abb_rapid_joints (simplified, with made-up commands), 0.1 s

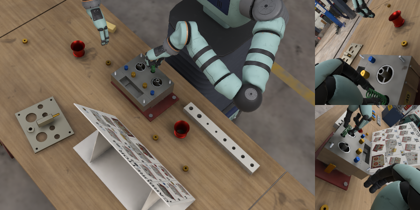R joints 58 67 -38 112 117 -79 5, 476 -173 966, -1 1 -100, 36 93 0, 54, tips 13 6 105, 18 73 105, 3 72 105. L joints 69 46 -58 132 77 -103 95, 410 35 936, 0 0 -100, -86 51 0, 4, tips 13 -28 104, 13 -51 106, 6 -38 52. Torso joints 220. Base. Camera 1048 630 2143, -38 -33 -86, -73 68 6
T_ROB_R: MoveAbsJ [57.9,66.6,-37.9,111.6,116.6,-79.0,4.6], v10, fine, tool0;
T_ROB_R: g_MoveTo 54.2;
T_ROB_R: Set_thumb [12.8,5.7,104.7];
T_ROB_R: Set_index [17.8,72.5,105.5];
T_ROB_R: Set_middle [3.0,72.4,104.9];
T_ROB_L: MoveAbsJ [69.3,45.9,-57.9,132.3,77.5,-102.8,95.3], v10, fine, tool0;
T_ROB_L: g_MoveTo 4.4;
T_ROB_L: Set_thumb [13.3,-27.8,104.4];
T_ROB_L: Set_index [13.3,-51.5,105.7];
T_ROB_L: Set_middle [5.8,-38.2,52.4];
Set_torso [219.7];
Set_base [0.0,0.0,0.0];

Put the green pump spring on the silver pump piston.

T_ROB_R: g_MoveTo 54.4;
T_ROB_R: Set_thumb [13.0,5.8,104.7];
T_ROB_R: Set_index [17.7,72.9,105.4];
T_ROB_R: Set_middle [3.1,72.3,104.8];
T_ROB_L: MoveAbsJ [69.3,46.0,-57.9,132.5,77.6,-103.0,95.5], v10, fine, tool0;
T_ROB_L: g_MoveTo 7.0;
T_ROB_L: Set_thumb [13.3,-25.9,104.5];
T_ROB_L: Set_index [13.3,-53.9,105.7];
T_ROB_L: Set_middle [5.8,-38.3,52.4];
Set_base [-0.1,0.0,0.0];
